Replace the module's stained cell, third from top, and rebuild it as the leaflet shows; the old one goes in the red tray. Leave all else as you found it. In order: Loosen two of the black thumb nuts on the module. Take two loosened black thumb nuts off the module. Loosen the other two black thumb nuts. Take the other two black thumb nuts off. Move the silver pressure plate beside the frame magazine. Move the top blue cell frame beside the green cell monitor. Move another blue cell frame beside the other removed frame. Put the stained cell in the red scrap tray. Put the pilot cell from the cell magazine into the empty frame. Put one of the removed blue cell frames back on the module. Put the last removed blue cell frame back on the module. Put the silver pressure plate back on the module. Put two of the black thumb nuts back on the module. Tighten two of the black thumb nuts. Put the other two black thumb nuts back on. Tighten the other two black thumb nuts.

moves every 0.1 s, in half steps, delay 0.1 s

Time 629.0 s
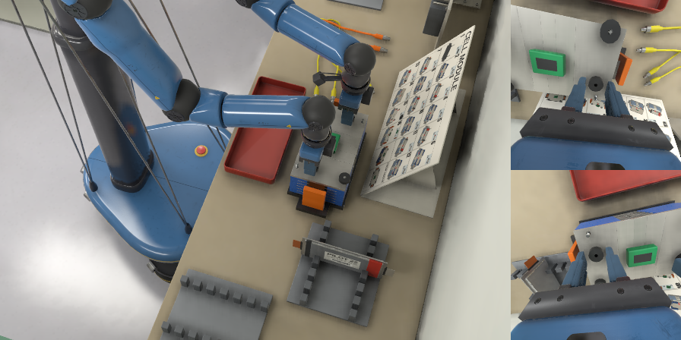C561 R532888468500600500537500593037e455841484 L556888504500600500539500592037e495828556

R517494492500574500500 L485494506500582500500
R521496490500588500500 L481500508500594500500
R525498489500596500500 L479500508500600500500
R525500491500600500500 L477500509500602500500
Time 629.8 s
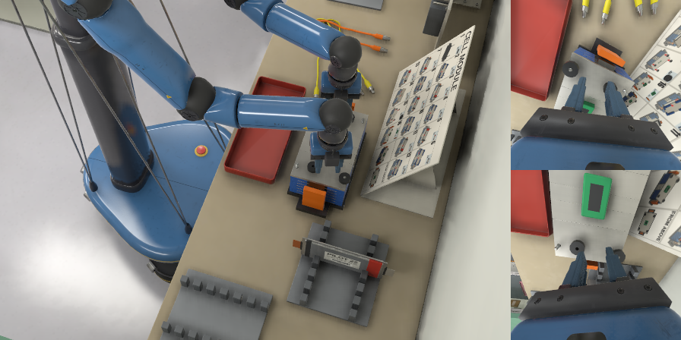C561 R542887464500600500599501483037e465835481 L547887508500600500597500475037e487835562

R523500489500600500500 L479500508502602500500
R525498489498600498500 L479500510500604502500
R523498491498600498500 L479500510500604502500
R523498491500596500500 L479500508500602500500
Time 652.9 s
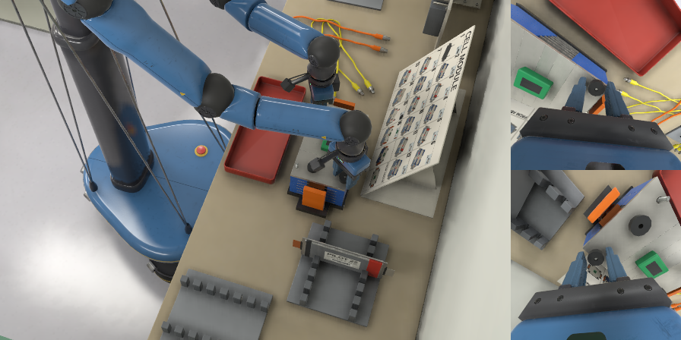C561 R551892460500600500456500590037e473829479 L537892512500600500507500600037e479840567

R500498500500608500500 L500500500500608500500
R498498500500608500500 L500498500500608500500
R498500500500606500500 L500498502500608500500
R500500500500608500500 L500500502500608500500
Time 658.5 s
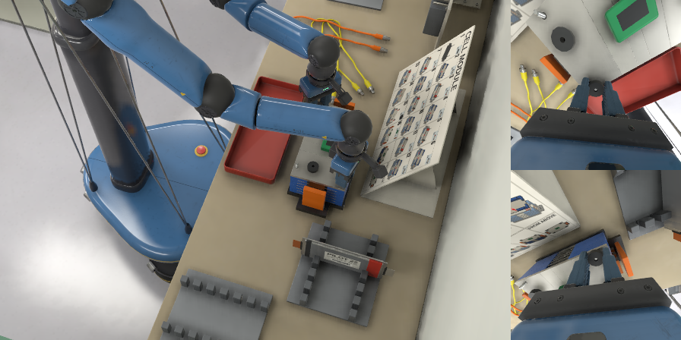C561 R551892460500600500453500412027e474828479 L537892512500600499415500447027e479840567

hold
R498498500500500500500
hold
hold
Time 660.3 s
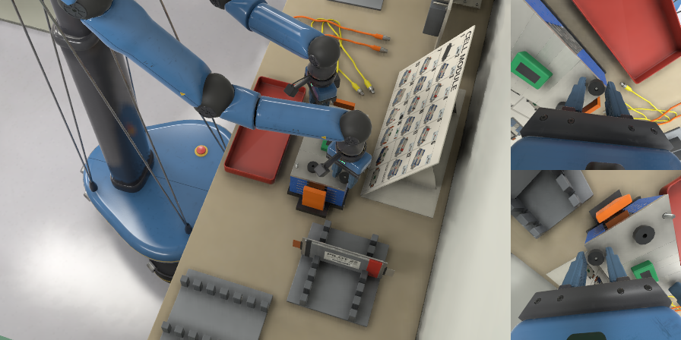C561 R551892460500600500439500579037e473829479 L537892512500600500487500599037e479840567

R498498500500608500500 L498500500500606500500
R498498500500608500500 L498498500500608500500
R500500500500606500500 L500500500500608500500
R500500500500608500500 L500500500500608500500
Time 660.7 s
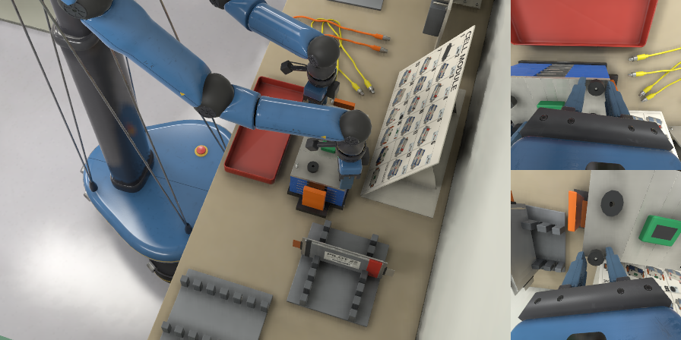C561 R551892460500600500516500599037e473829479 L537892512500600500564500577037e479840567

R500500500500608500500 L500498500500608500500
R500500500500608500500 L500498500500608500500
R500498500500608498500 L500500500500608500500
R498498500500608498500 L500500500500608500500
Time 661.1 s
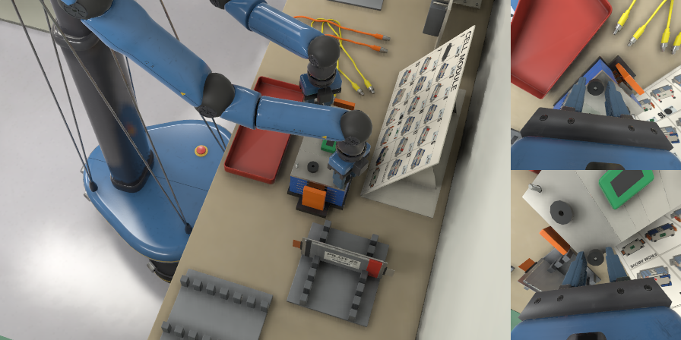C561 R551892460500600500584500554037e473829479 L537892512500600500600500505037e479840567

R498500500502608500500 L498500500500608500500
R500500500502606500500 L498498500500606500500
R500500500500606500500 L500500500500606500500
R500500500500608500500 L500500500500608500500
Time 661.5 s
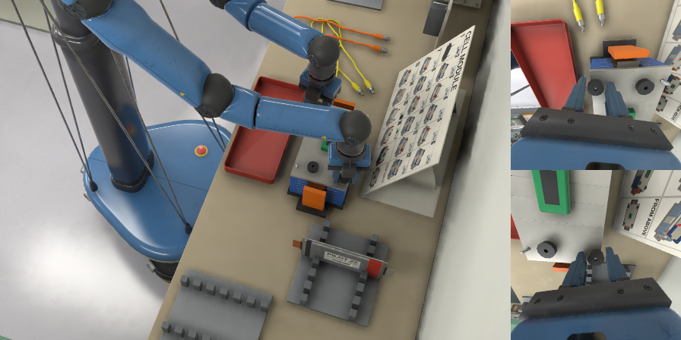C561 R551892460500600500597500475037e473829479 L537892512500600500572500430037e479840567

R500500500500608500500 L500500502500608500500
R500500500500608500500 L500498500500608500500
R500498502500608500500 L500498500500608500500
R500498502500608498500 L500500500500608500500
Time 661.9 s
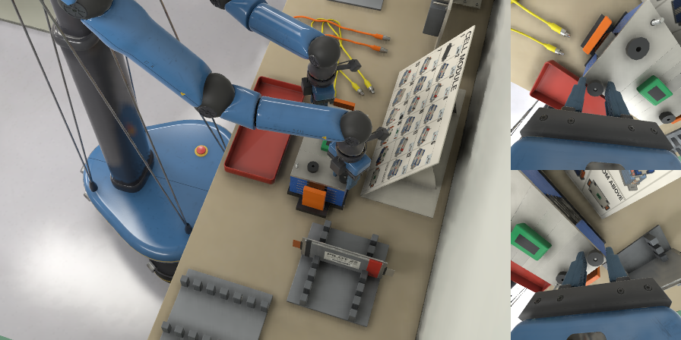C561 R551892460500600500547500412037e474828479 L537892512500600500497500400037e479840567

R498500500500600498500 L498500500498600500500
R498500500500562500500 L498498500498562500500
hold
R500498500500504500500
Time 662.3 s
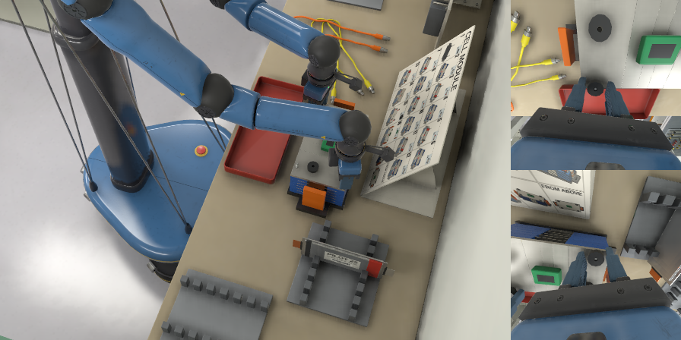C561 R551892460500600500501500400037e473829479 L537892512500600500451500413037e479840567

R500500500500500500463 L500500500500500500463
hold
hold
hold
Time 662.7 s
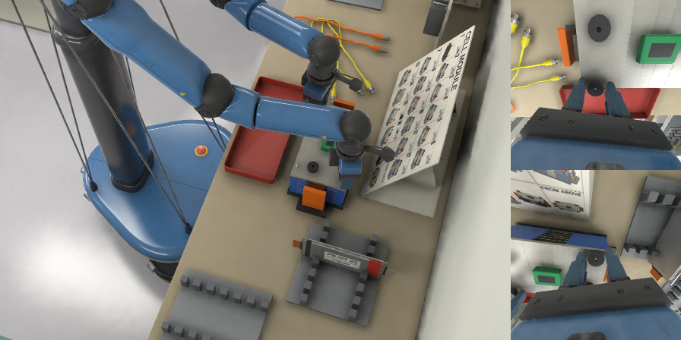C561 R551892460500600500501500400033e473829479 L537892512500600500451500413030e479840567

hold
hold
R498500500500492500500 L500500500500492500500
R498500500500454500500 L500500500500454500500
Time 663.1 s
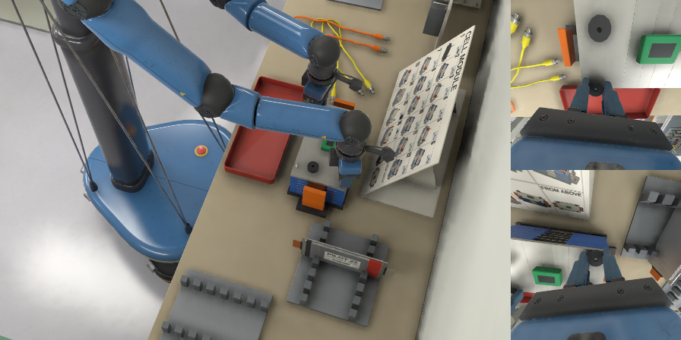C561 R551892460500600500503500400028e473829479 L537892512500600500453500412027e479840567

R498498500500414500500 L500498500500414500500
R500498500500396500500 L500498500500396500500
R500498500500392500500 L500498500500392500500
R500498500498392500500 L500498500500392500500
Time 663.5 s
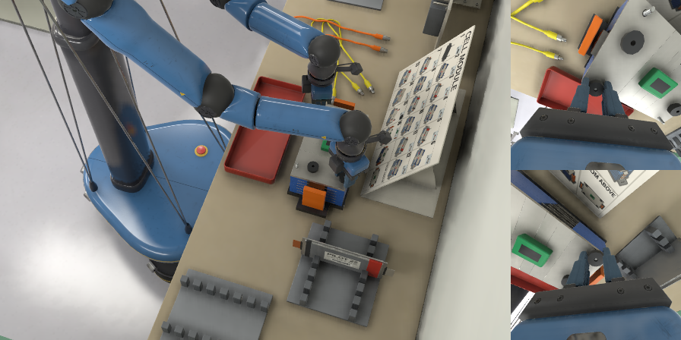C561 R551892460500600500569500428028e473829479 L537892512500600499524500403027e479840567

R500498500498392500500 L500498498502392500500
R500498500500392500500 L500498498502392500500
R500498500500394500500 L500498498500392500500
R500498500500394500500 L500498498500394500500
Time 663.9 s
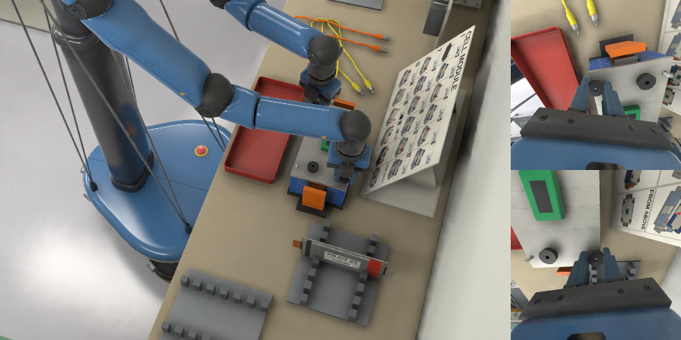C561 R551892460500600500600500502028e473829479 L537892512500600500588500453026e479840567

R500496500500392500500 L500498498500394500500
R500496500498392500500 L500496498500392500500
R500496500498392500500 L500496498500392500500
R500498500500392500500 L500496498500392500500
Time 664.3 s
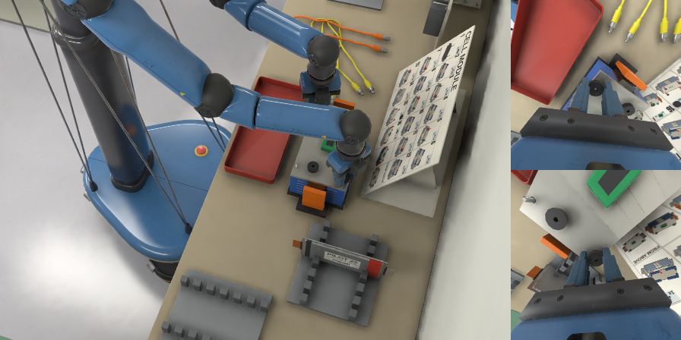C561 R551892460500600499566500575028e473829479 L537892512500600500595500532026e479840567

R500500500500392500500 L500498498500392500500
R500500498500392500500 L502500498500392500500
R500500498500392500500 L502498500500392500500
R500498500500394500500 L502498500498394498500
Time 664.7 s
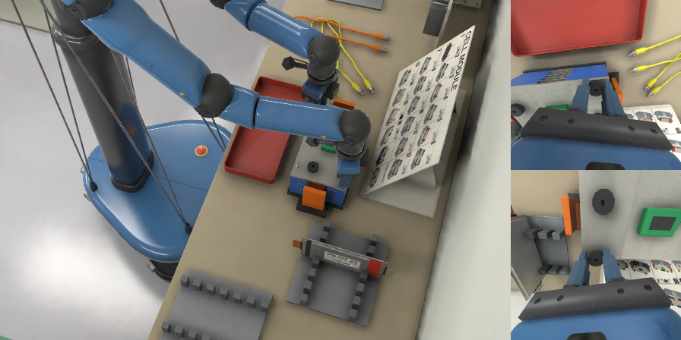C561 R551892460501600500489500599028e473829479 L536891512500600500540500592026e479840567

R500498500498392500500 L500500500498392498500
R500500500498392500500 L500500498500392500500
R500500500500392502500 L500498500500392500500
R500498500500392502500 L500498500500392500500
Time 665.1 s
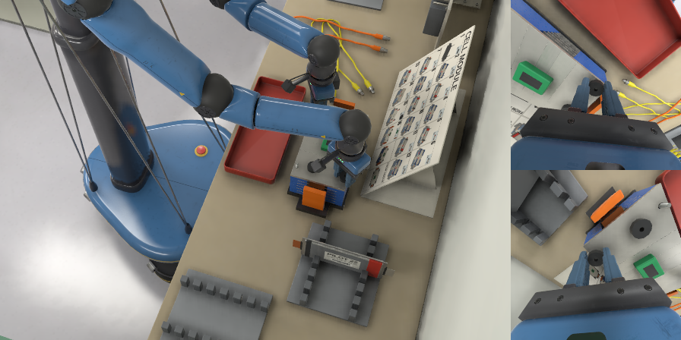C561 R551892460500600500419500559028e473829479 L537891512500600500459500591026e479840567

R500498500500392500500 L500500500500392500500
R500500500500394498500 L500498500500394500500
R500498500500394500500 L500498500500392500500
R500498500500392500500 L500498500500392500500
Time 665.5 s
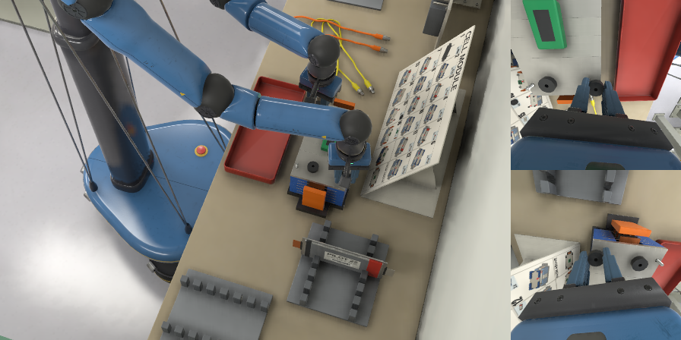C561 R551891460500600500402500481028e474829479 L537891512500600500405500532026e479840567

R500498500500392500500 L500500500500392500500
R498500500500392500500 L500498500500392500500
R500498500500400500500 L500498500500400500500
R500498500500438500500 L500498500500440500500
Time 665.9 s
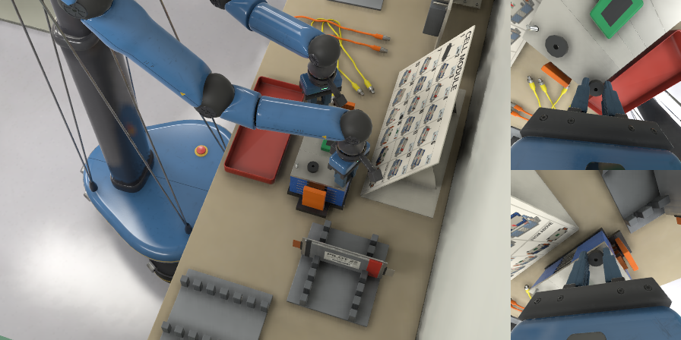C561 R551891460500600500446500416028e474829479 L537891512500600500412500453026e479840567

L500500500500480500500
hold
hold
R498498500500514500500 L498496500500514498500
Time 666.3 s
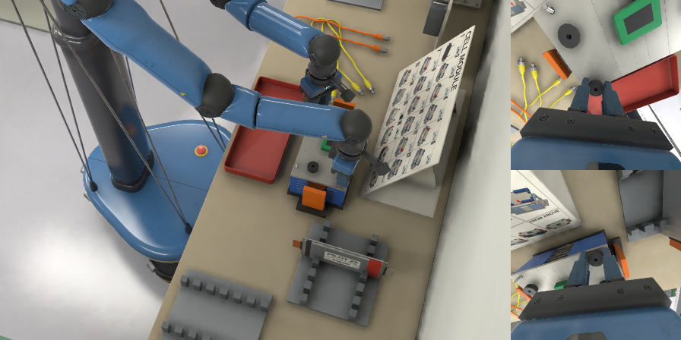C561 R551891460500600500454500411028e474828479 L537891512500600500416500446026e479840567

R498494500500534500500 L498494500500528498500
R500490502500560500500 L500490500500550500500
R500488502500584500500 L500488500500570500500
R498486500500596500500 L502486500500582500500
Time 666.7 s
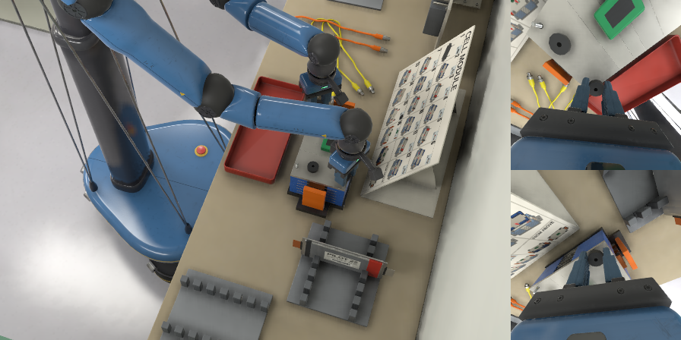C561 R551889460500600500420500440028e473829479 L537889512500600500402500480026e479840567

R496488502500602500500 L504488500500590500500
R492492503500604500500 L508492497500596500500
R488496505500604500500 L511496493500600500500
R487498507500604500500 L515498492500602500500
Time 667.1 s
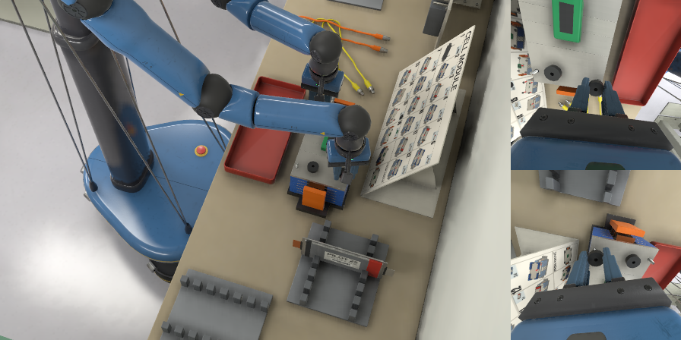C561 R550888461500600500401500514028e472830479 L538887511500600499414500551026e481839566

R487500507500604500500 L517500492500604500500
R485502508500604500500 L517500490500604500500
R487500507500604500500 L515502490500604500500
R485502508500604500500 L515502492500602500500
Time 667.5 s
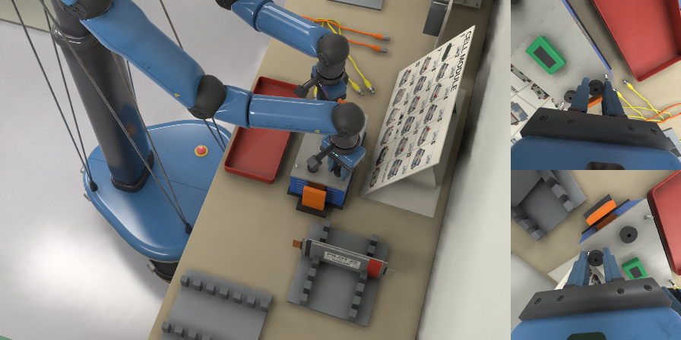C561 R547888462500600500441501581028e469833481 L542888509500600500476500597026e484837563

R485502508502604500500 L515502492500592498500
R487502507502598500500 L512508495500568498500
R487502507500590500500 L506512495500542500500
R491508507500568500500 L502516498500520500500
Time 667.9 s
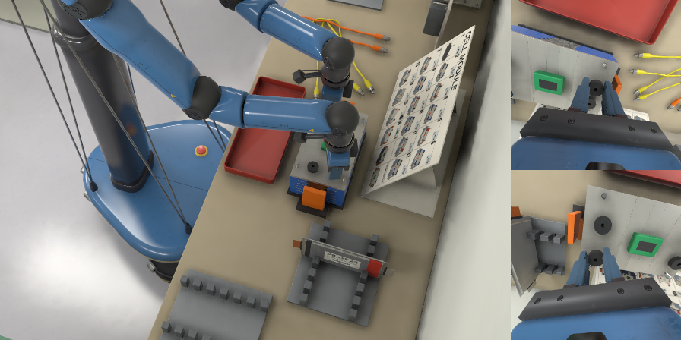C561 R544888464500600500512500599028e465835482 L545890508500600500529500596026e486835562

R494512503500542500500 L500518500
R496518500500518500500 L500514500
R498518500500504500500 L500508500500500500514
R500514500 L500504500500500500511
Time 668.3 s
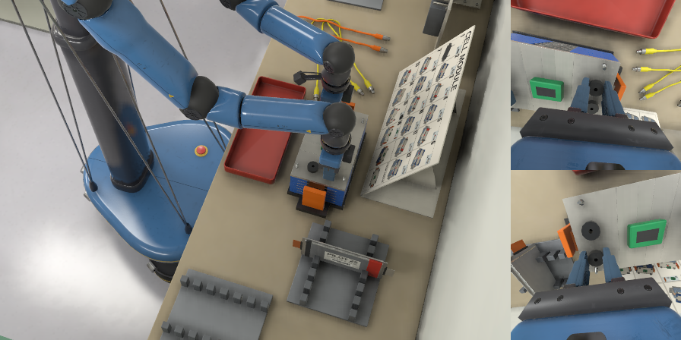C561 R543892464500600500531500595028e465835482 L545893508500600500531500595026e486835562

R500508500500500500515
R500502500500500500509
hold
hold
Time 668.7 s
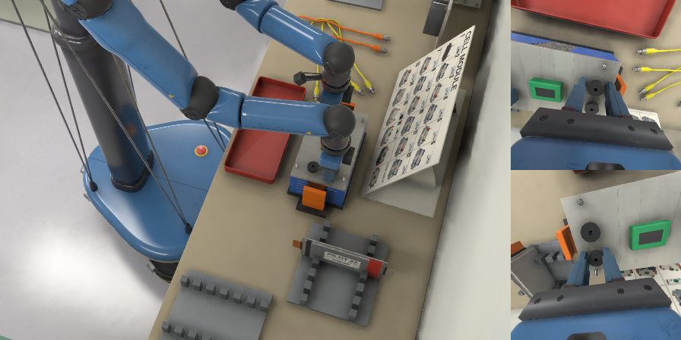C561 R543893464500600500531500595032e465835482 L545893508500600500531500595037e486835562

hold
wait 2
R500500502
hold
hold
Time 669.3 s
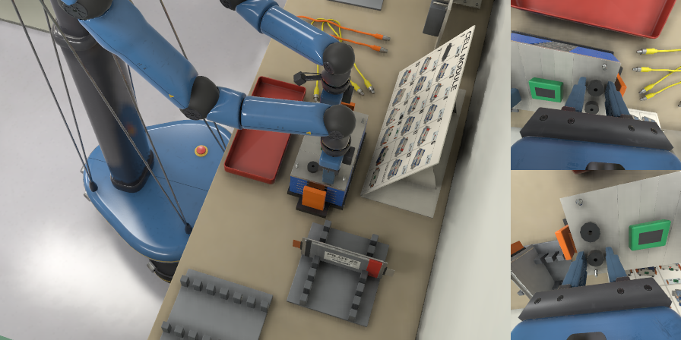C561 R543893465500600500531500595037e465835482 L545893508500600500531500595037e486835562

hold
R500496500 L498496500
R500492500 L498490500
R498484500 L500484500
R498478500 L500480502500502500470
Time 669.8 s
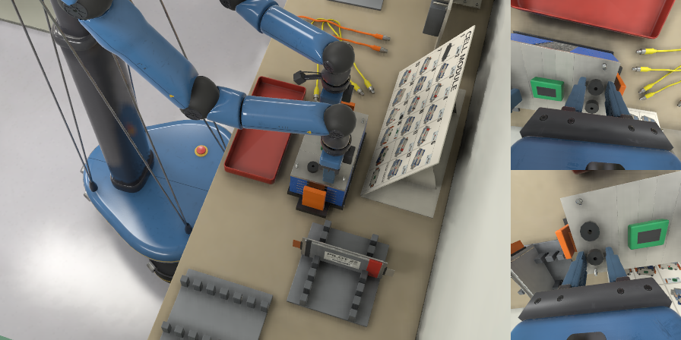C561 R543891465500600500531500595037e465835482 L545891508500600500531500595037e486835562

R498478500502498498500 L501474508500504500500
R498478502501492492500 L504470520500506498500
R493480509504480481500 L509462545498514496500
R489482513507468471500 L514456571495522494500
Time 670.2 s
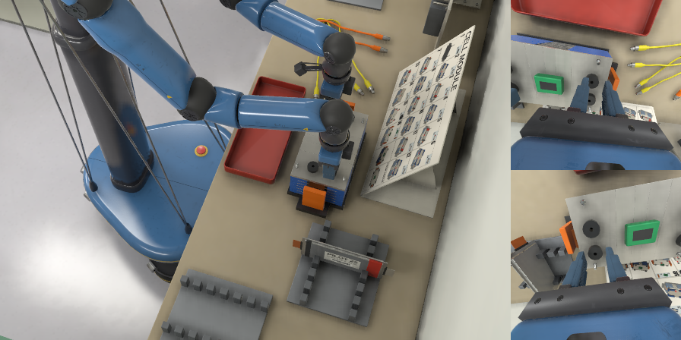C561 R542887465507600502524496597037e461838482 L546884513502600499537501593013e485837565

R484484520508458461500 L515454585497526492500
R483486526505454453474 L513456587499526494500
R481492528502458447500 L507466568500518498500
R481494528500464446500 L503478542502510502500
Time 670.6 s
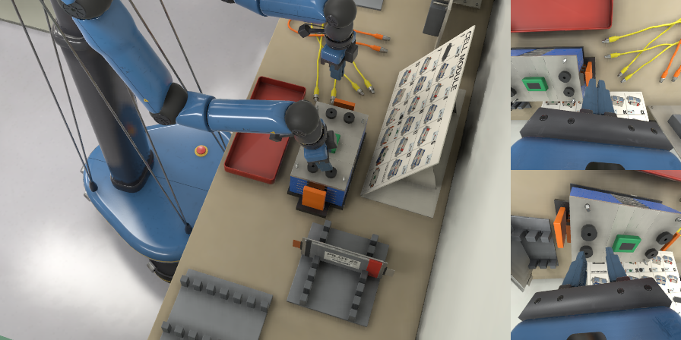C561 R539884471538591513489491599037e441846485 L549875530505600496553501585004e482841574

R479496532496468444500 L500490520504506502500
R480498534494474442500
R478500535492480443500
R474500535488486441500
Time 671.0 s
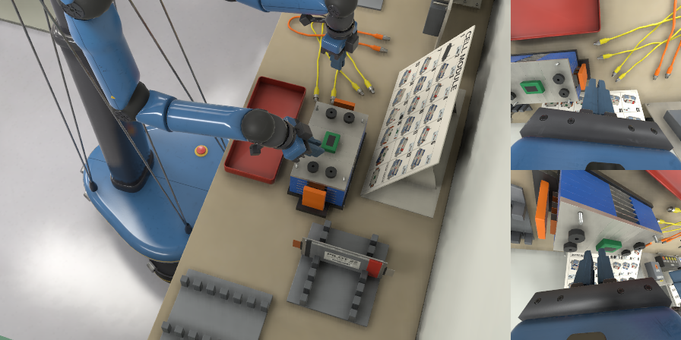C561 R534883478570569520467505594011e418850492 L549874533505600497555500583004e482841575

R474502535478492442500
R471504533468496445500
R473508529456500450500 L500498500
R473512527443504456500
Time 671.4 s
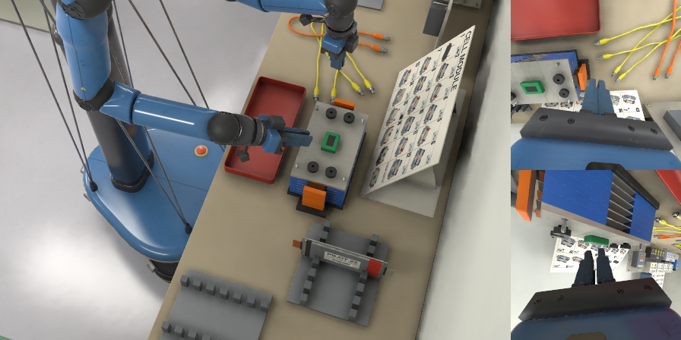C561 R528884485591539511472541587011e398848497 L549874533505600497555500584004e482841575

R475518525434506463500
R476520521428508470500
R482516518433508477500
R486516516442510484500
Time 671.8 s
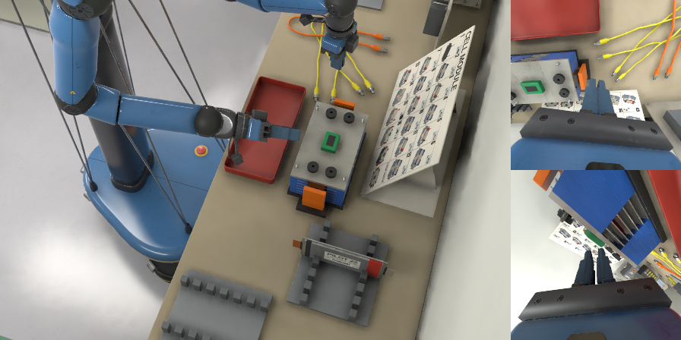C561 R523888490598517492490583555011e392846491 L549874533505600497555500584004e482841574

R488518515444512488500
R492522517439516491500
R496524515437522495500
R499520508454520499500
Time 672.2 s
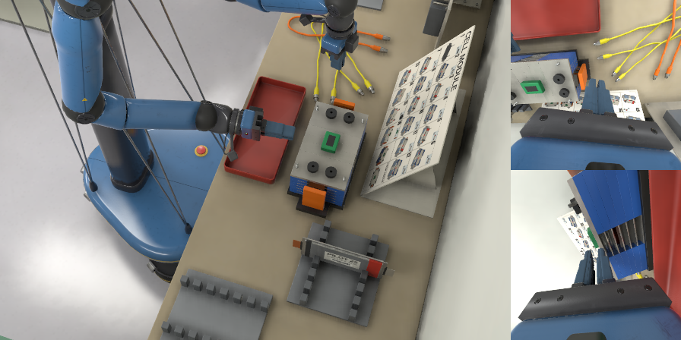C561 R521893493597502475501599512011e400848487 L549874533505600497555500584004e482841574

R504514504474514501500
R510506499488508501500
R510500497
R508498497
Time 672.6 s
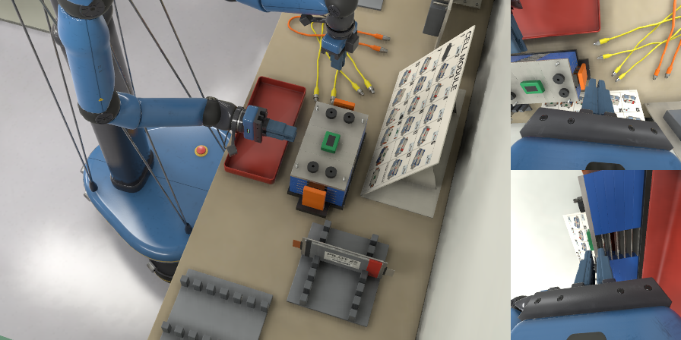C561 R522895493595499468500600500011e406849488 L549874533505600497555500584004e482841574

R506500497
hold
R500500500
hold
hold
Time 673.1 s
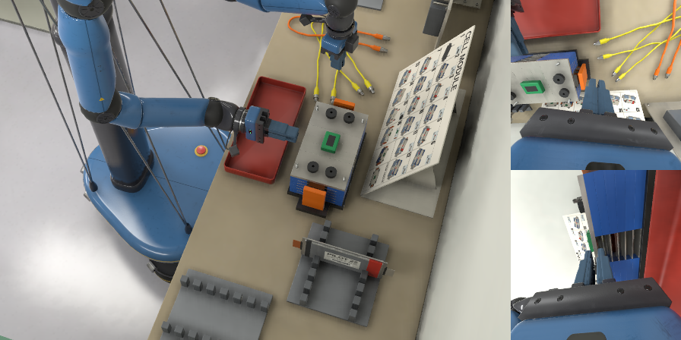C561 R523895493595500468500600500011e406849488 L549874533505600497555500584004e482841574

hold
R502500500
R504500498
R508498497
R510500497
R510500497
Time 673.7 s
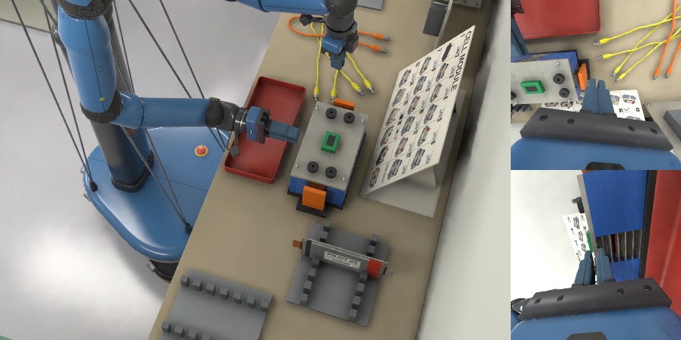C561 R524895493595500468500600500011e407849489 L549874533505600497555500584004e482841574

R510498497
R510498497
R510500497
R510500497
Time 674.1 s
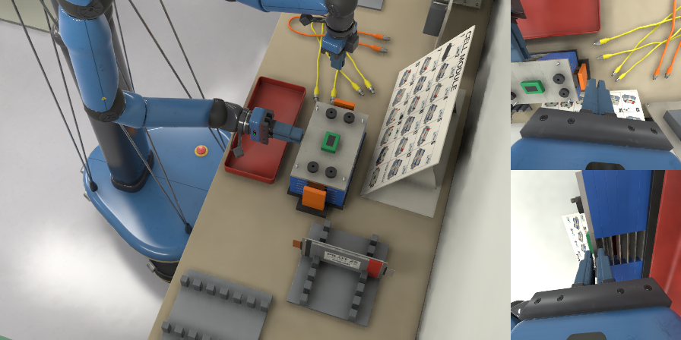C561 R527895492595500468501600500011e409850490 L549874533505600497555500584004e482841574

R510500497
R510500497
R510500497
R512500495
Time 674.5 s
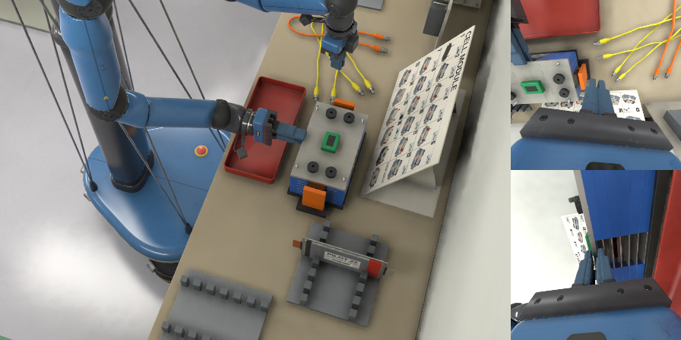C561 R529895491595500468500600500010e410850490 L549874533505600497555500584004e482841574

R512500495
R510500497
R508500499
R506500499
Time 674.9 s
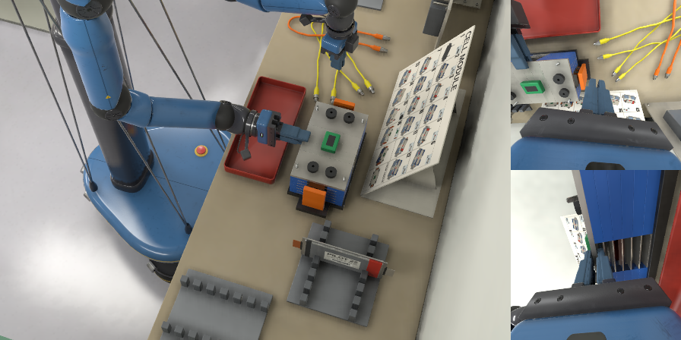C561 R531895490595500468500600500010e412850491 L549874533505600497555500584004e482841574

hold
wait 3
R500500500500500500490
hold
hold
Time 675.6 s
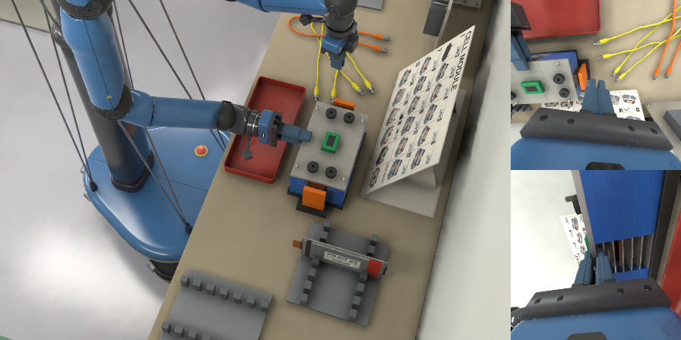C561 R531895490595500468500600500010e412850491 L549874533505600497555500584004e482841574

hold
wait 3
R500498500
hold
R500496500
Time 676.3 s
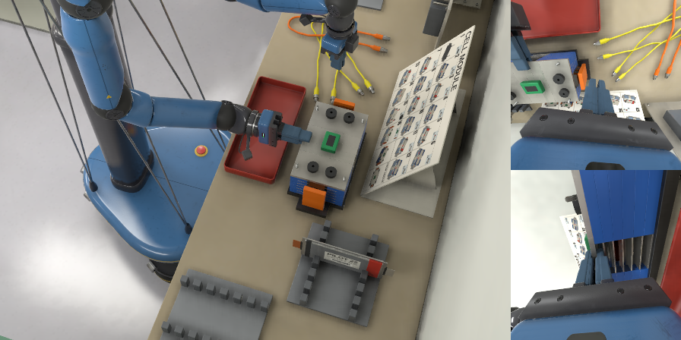C561 R531895490595500468500600500008e412850491 L549874533505600497555500584004e482841574

R500494500500500498500
R500490500
R500486500
R500478500
R500470500497500494500
